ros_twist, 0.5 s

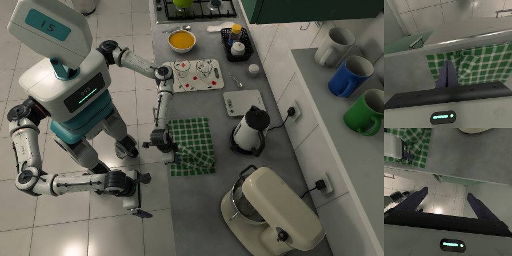R 626 -164 156, 22 22 -95, 71 -70 0, 128. L 584 80 36, 19 18 -96, -68 73 0, 3. Camera 898 -325 1237, -26 43 -86, 80 59 5

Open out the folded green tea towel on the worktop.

right_twist: {linear: {x: 0.000, y: 0.000, z: 0.000}, angular: {x: 0.00, y: 0.00, z: 0.00}}
right_gripper: {position: 0.128}
left_twist: {linear: {x: -0.012, y: 0.025, z: 0.049}, angular: {x: 0.00, y: 0.00, z: 0.00}}
left_gripper: {position: 0.005}
